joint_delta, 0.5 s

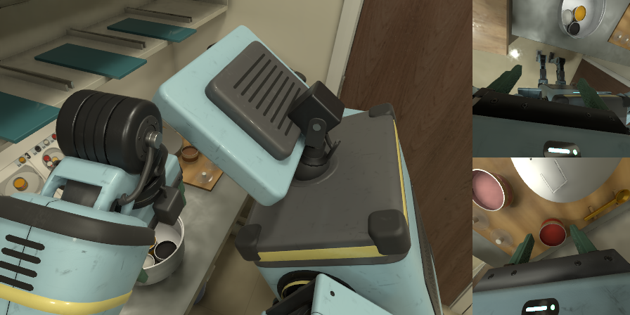R joints 118 62 -78 48 82 -98 -76, 539 -640 927, 0 0 -100, 88 -48 0, 72. L joints 144 50 -53 116 -43 115 -93, 309 218 1206, 0 -21 -98, -2 -98 21, 110. Torso joints 366. Base. Camera 129 464 1582, 22 -75 -63, -95 -31 4

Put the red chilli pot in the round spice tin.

R485498502494501515496500 B500500500
